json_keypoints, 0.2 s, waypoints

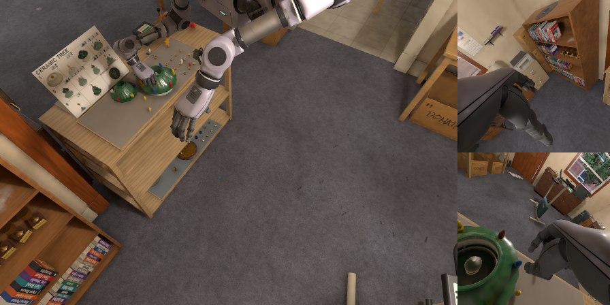R 327 -269 1001, 0 0 -100, -25 97 0, 11, tips 15 28 124, 22 64 125, 5 44 74, -11 40 66, -27 38 59. L 488 386 1466, 0 0 -100, -100 0 0, 96, tips 15 12 123, 26 -105 124, 5 -106 125, -16 -106 122, -40 -102 103. Base. Camera 743 860 2172, -32 -39 -86, -75 66 -2
{"right": {"points": [327.5, -268.8, 1121.4, 330.8, -284.0, 1001.4, 323.0, -254.1, 1001.4], "thumb": [15.1, 28.1, 124.3], "index": [22.0, 64.3, 125.2], "middle": [5.0, 43.8, 74.3], "ring": [-11.3, 40.3, 66.0], "little": [-27.1, 37.8, 59.3]}, "left": {"points": [488.2, 385.9, 1586.4, 430.4, 386.0, 1466.4, 546.4, 386.0, 1466.5], "thumb": [15.0, 12.0, 123.1], "index": [25.9, -105.4, 124.4], "middle": [5.0, -106.2, 125.3], "ring": [-16.1, -106.3, 121.7], "little": [-39.7, -102.0, 103.2]}, "base": [0.0, 0.0, 0.000]}

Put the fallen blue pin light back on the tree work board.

{"right": {"points": [327.5, -268.8, 1121.3, 330.9, -283.9, 1001.3, 323.0, -253.9, 1001.3], "thumb": [14.9, 27.9, 124.3], "index": [22.3, 64.7, 125.2], "middle": [5.0, 43.4, 73.8], "ring": [-11.4, 40.3, 66.1], "little": [-27.1, 37.8, 58.8]}, "left": {"points": [488.3, 385.8, 1586.4, 430.5, 386.0, 1466.3, 546.5, 385.9, 1466.5]}, "base": [-2.3, 5.1, 0.004]}
